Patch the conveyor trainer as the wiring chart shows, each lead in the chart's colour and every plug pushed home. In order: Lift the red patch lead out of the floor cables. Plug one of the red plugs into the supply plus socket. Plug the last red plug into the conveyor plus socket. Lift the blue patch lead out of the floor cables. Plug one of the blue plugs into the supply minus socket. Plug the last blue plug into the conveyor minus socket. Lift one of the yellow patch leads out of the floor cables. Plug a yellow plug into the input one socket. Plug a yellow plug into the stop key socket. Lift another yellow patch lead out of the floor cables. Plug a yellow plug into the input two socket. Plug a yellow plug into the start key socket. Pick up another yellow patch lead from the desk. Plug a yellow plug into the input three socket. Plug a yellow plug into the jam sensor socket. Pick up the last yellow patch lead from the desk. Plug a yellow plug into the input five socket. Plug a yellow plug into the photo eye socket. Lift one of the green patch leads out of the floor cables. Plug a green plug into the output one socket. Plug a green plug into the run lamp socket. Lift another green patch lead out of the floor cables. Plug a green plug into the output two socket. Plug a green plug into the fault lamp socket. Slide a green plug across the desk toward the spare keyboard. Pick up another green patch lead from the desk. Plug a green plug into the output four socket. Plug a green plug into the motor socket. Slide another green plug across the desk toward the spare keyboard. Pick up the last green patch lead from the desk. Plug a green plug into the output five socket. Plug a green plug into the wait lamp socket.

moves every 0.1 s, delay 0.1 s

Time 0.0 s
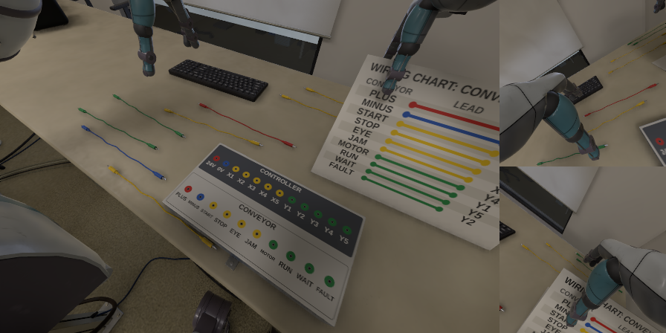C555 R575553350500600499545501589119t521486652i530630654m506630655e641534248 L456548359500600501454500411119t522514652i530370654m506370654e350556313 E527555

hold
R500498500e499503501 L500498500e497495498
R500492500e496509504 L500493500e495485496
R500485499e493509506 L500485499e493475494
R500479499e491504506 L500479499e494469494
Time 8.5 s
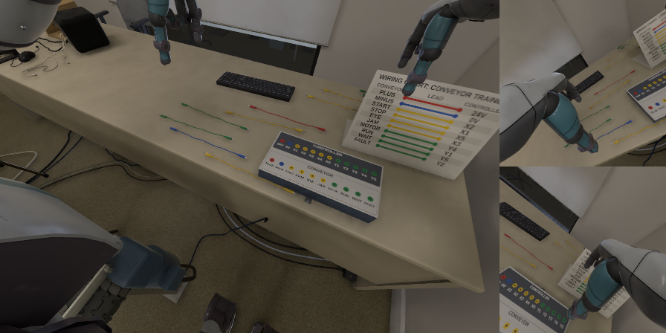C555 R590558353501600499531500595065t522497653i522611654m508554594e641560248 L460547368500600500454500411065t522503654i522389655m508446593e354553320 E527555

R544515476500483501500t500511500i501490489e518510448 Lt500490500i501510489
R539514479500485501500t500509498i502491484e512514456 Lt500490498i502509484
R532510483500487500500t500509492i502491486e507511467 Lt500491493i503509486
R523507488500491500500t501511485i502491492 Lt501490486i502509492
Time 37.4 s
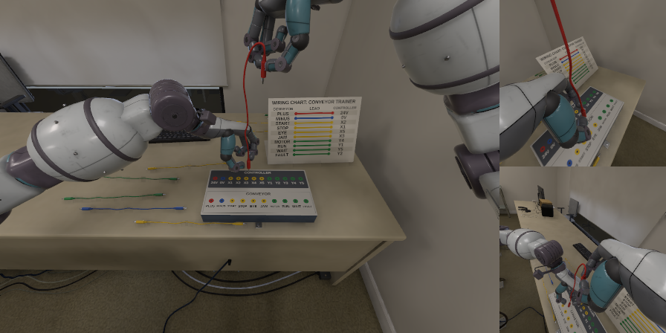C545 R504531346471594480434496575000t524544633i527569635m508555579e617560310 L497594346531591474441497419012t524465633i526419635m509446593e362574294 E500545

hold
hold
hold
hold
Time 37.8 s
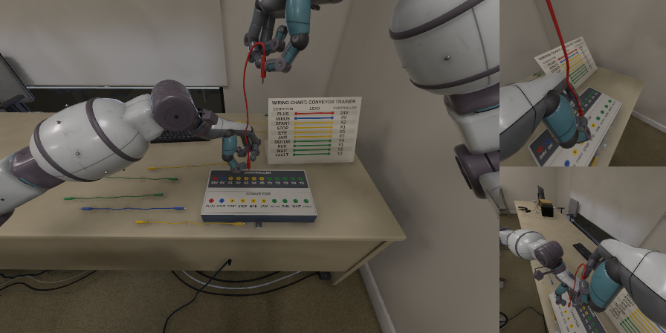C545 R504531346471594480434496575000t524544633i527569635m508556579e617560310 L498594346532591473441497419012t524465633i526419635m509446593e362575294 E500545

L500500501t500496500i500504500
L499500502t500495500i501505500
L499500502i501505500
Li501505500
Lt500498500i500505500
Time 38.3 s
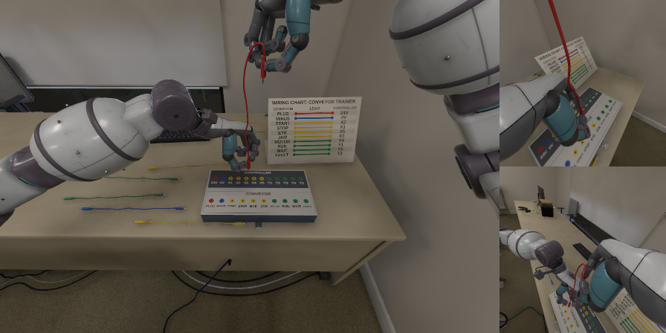C545 R504531346471594480434496575000t524544633i527569635m508556579e617560310 L497594346532591473441497419005t524460633i527424635m509446593e362575294 E500545

Lt500498500i500505500
Lt500497500i500505500
Lt500496500i501505500
Lt500499499i500502499
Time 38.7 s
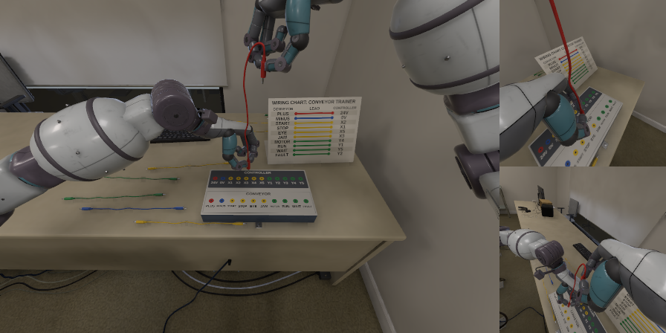C545 R504531346471594480434496575000t524544633i527569635m508556579e617560310 L497594346532591473441497419000t524458634i527430636m509446593e362575294 E500545

Lt501494496i501505496m500500497
Lt502490494i502509493m500501496
Lt501488495i502510494m500501496
Li502511494m500500496
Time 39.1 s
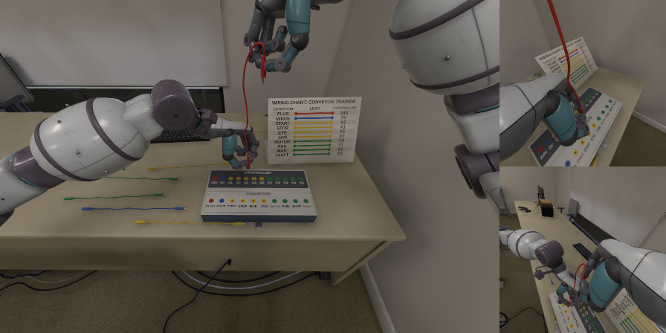C545 R504531346471594480434496575000t524544633i527569635m508556579e617560310 L497594346532591473441497419000t524457632i527431635m509446590e362575294 E500545

Lm500500496
Lt502489495m500500496
Lm500500496
R500501500t503514493i503487492 Lt502487494i503513493m500500496
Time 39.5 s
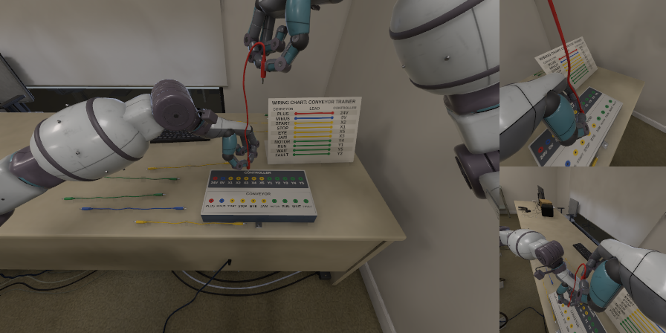C545 R504531346471594480434496575000t524544633i527569635m508556579e617560310 L497594346532591473441497419000t524456633i527431635m509446585e362575294 E500545

R500505500t504517491i504484490 L496501500t502484492i503516491m500500496
R500511500500501500500 L490503501501501500500t503483491i503517490m500499497
R501521500499501500500t504518491i502482489 L479506501502502500500t503482491i501518489m500499498
R501530500499502500500i504483490 L470509501502502500500m500498498
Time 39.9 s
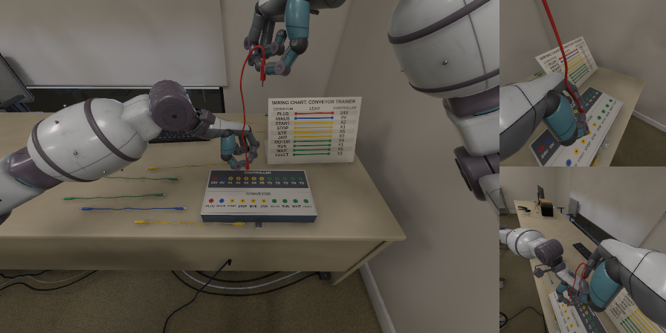C545 R504534346471594480435496576000t525544633i527569635m508556579e618563309 L495595346531591474440498420000t524456633i528431635m509445580e359574291 E500545

R501540501499502500500 L461511501503503500500
R502547501499502500500 L455513501504504501500e472492467
R502551501499502500500 L453515502504504501500e472490465
R502552500499503500500 L455518502503503501500
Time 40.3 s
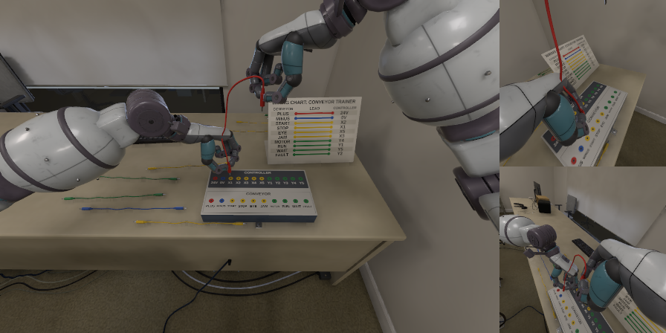C545 R505549346470593480437497578000t525544633i527569635m508556579e622571304 L481599347530593477437501422000t524456633i528431636m509444578e351573281 E500545

R502551501 L463524501502503501500
R502552501499502500500 L473531500502502500500
R502552501499503500500 L484539501501501500500
R502552501499503499500 L492544501
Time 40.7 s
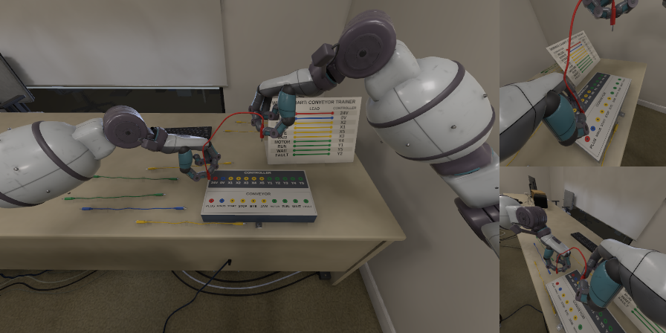C545 R506570347470593479439498580000t525544633i527569635m508556579e626583295 L465609348529594479434504425000t524456633i528431636m509444578e343572269 E500545

R503551501499502499500e509520479 L497544500500501501500e501511495
R502549501499502500500e509519479 L499540499
R502544500499502500500 L500530500
R502536501500502500500 L501522499
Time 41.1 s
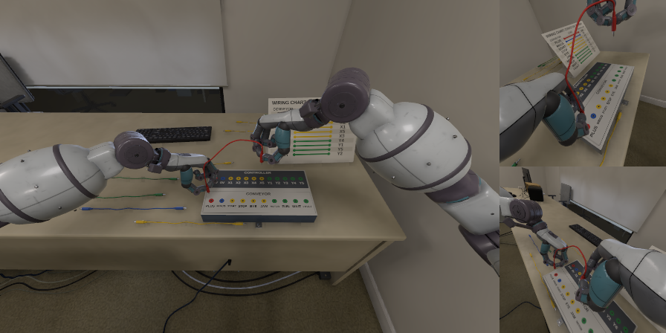C545 R506594347469593479443500582000t525544633i527569635m508556579e630594285 L463628348528594479433503426000t524456633i527431636m509444578e343578266 E500545

R501525501500502500500 L500512500
R500516500 L500507499
R500507500 L500503500
L500501500
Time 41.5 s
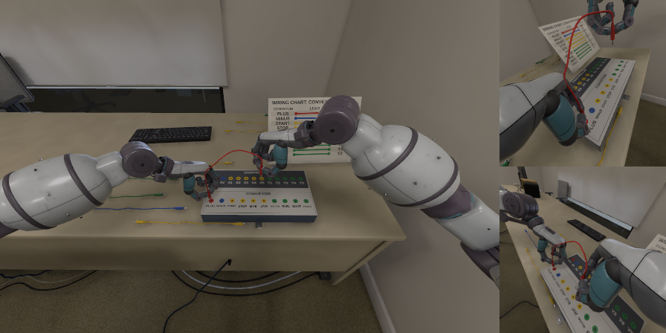C545 R507603347469593479444500583000t525544633i527569635m508556579e630597282 L463633348528594479433503426000t524456633i527431636m509444578e344579265 E500545

R500500500
hold
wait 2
L501501501
L501502502499500499500
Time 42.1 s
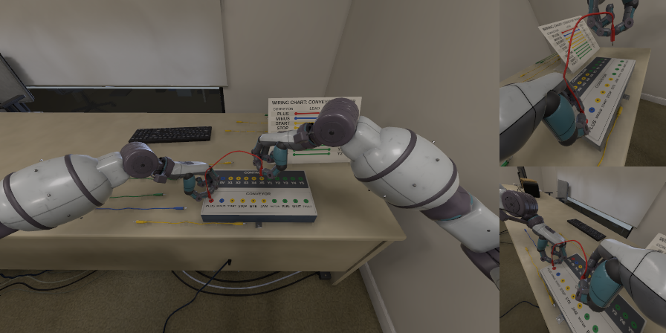C545 R507604347469593479444500583000t525544633i527569635m508556579e630597281 L463633348528594479433504426000t524456633i527431636m509444578e344579265 E500545

Rt502518490 L501503502
L500504502499500500500
L500505501
L500505500
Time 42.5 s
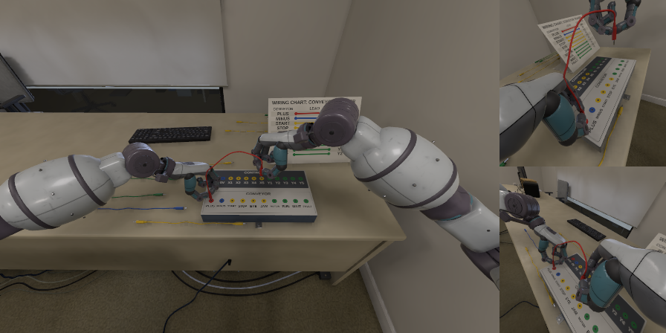C545 R507604347469593479444500583000t525544633i527569635m508556579e630597281 L463635349528593478433503426000t524456633i527431636m509444578e344580266 E500545

L500506500
L500506500
L500506500
L500507500
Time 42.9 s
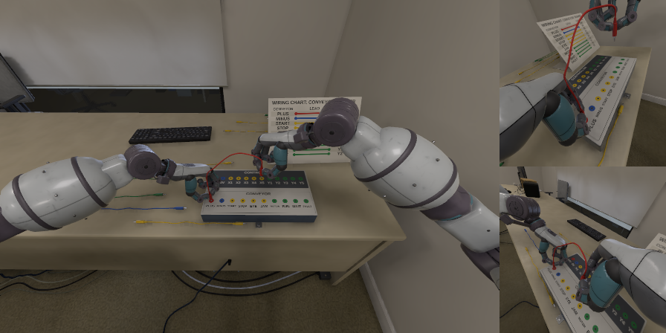C545 R507603347469593479444500583000t525544633i527569635m508556579e630597281 L463636349528593478433503426000t524456633i528431636m509444578e345581266 E500545

L500509500
L500509500
L500510499t504482491
L500511499
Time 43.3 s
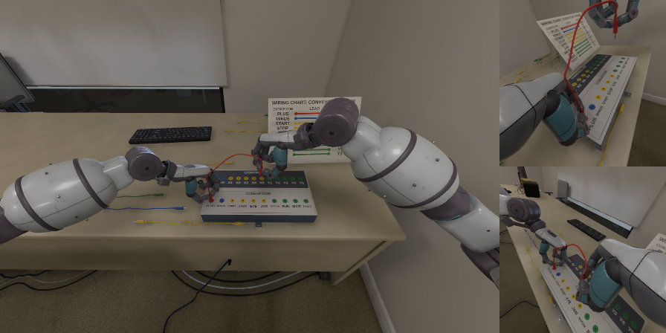C545 R507603347469593479444500583000t525544633i527569635m508556579e630597282 L463638349529593478433503426000t524456633i528431635m509444578e345582266 E500545

L501513499
L501513499
L500501500
R500501501
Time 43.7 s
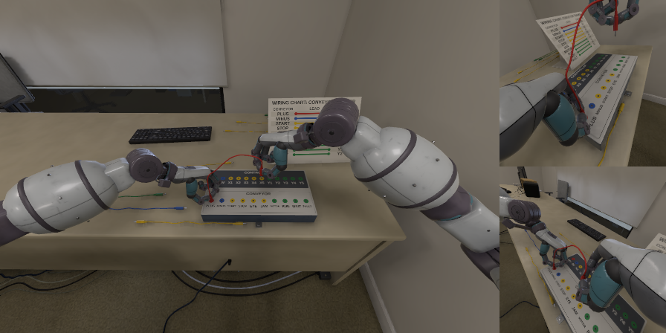C545 R507604347469593479444500583000t525544633i527569635m508556579e630597282 L463639349528593478433503426000t525456633i528431635m509444578e345582266 E500545

hold
hold
hold
hold
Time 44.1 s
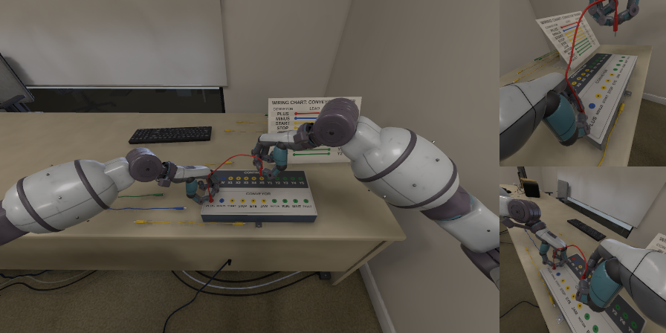C545 R507604347469593479444500583000t525544633i527569635m508556579e630597281 L463639349528593478433503426000t525456633i528432635m509444578e345582266 E500545

Lt501485493i503514492
L501501499t500494497i501506497
Lt500501500i501500500
Li500499500
Li500499500
Lt500501500i499499500
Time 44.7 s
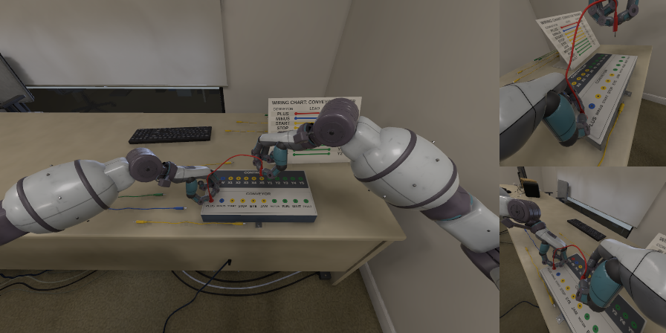C545 R507604347469593479444500583000t525544633i527569635m508556579e630597281 L463639349528593478433503426001t525458633i527430635m509444578e345582266 E500545

Lt500503500i499497500
Lt500507501i499492500m500501504
Lt500509500i499488499m500501507
Lt499505500i499492500m500500507
Lt499501500m500500508
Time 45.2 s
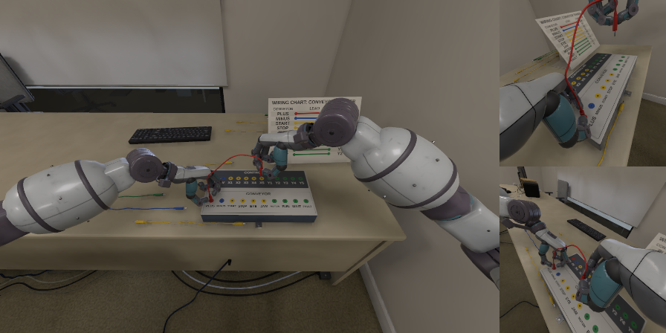C545 R507604347469593479444500583000t525544633i527569635m508556579e630597281 L463639349528593478433503426011t525464633i526422635m509445582e345582266 E500545

Lt500498500m499500507
Lm499501506
Lt500499500
hold
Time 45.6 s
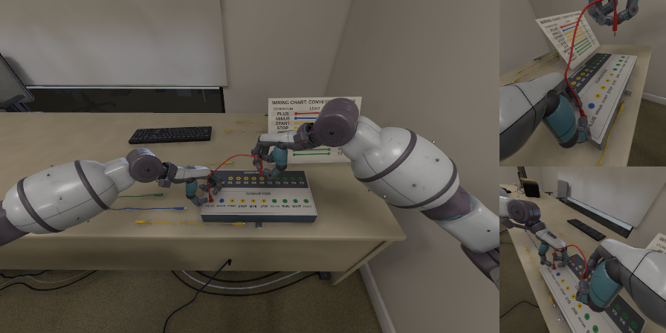C545 R507604347469593479444500583000t525544633i527569635m508556579e630597281 L463639349528593478433503426013t524465633i526418635m508445592e345582266 E500545

L499499500
L498497501
L496493503
L493489505
